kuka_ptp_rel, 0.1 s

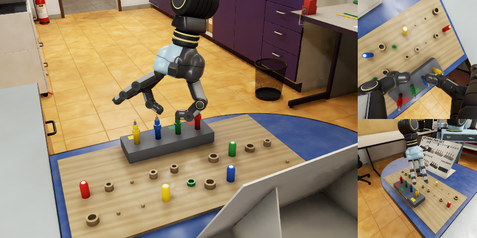R joints 50 42 26 107 -3 33 -43, 659 -260 153, 16 23 -96, 95 24 21, 30, tips 0 -28 158, 30 124 157, 0 25 160, -30 122 160. Torso joints 530. Camera 254 378 566, 44 -75 -49, -87 -49 -3

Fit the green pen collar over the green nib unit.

PTP_REL {A1 0.43, A2 -0.36, A3 0.64, A4 1.02, A5 -1.34, A6 -0.23, A7 -2.45}
